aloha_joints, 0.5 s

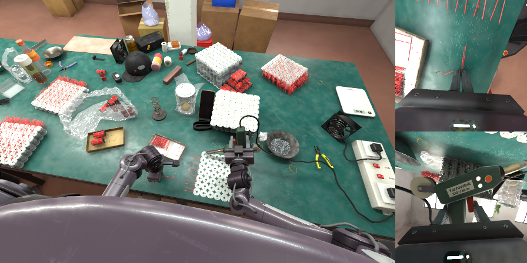R joints 19 23 -83 76 62 -23 25, 531 -84 894, 97 3 -23, -9 96 -26, 54. L joints -16 10 0 92 -34 -73 133, 343 238 762, 0 0 -100, -99 -13 0, 5. Torso joints 870. Base. Head 12 58. Camera 121 16 1567, 52 11 -85, 21 -98 0
[-0.271, 0.175, -0.001, 1.601, -0.597, -1.275, 2.322, 0.04, 0.328, 0.407, -1.447, 1.335, 1.073, -0.393, 0.442, 0.49, 0.870, 0.000, 0.000, 0.000, 0.210, 1.011]

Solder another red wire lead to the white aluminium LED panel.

[-0.271, 0.178, -0.021, 1.599, -0.581, -1.269, 2.327, 0.07, 0.328, 0.409, -1.448, 1.339, 1.076, -0.394, 0.437, 0.41, 0.870, 0.000, 0.000, 0.000, 0.208, 1.010]
